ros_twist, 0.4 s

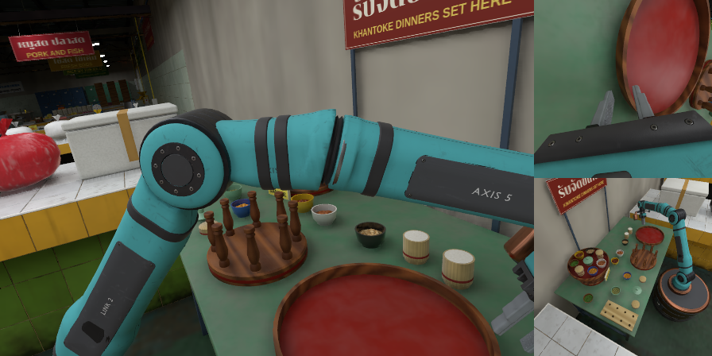R 676 -497 66, -34 41 -85, -54 65 53, 34. Base. Camera 233 -664 465, 42 85 -31, 87 -48 -13

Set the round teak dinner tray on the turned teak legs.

twist: {linear: {x: -0.017, y: 0.017, z: -0.037}, angular: {x: 0.00, y: 0.00, z: 0.00}}
gripper: {position: 0.034}
cmd_vel: {linear: {x: 0.000, y: 0.000}, angular: {z: 0.000}}
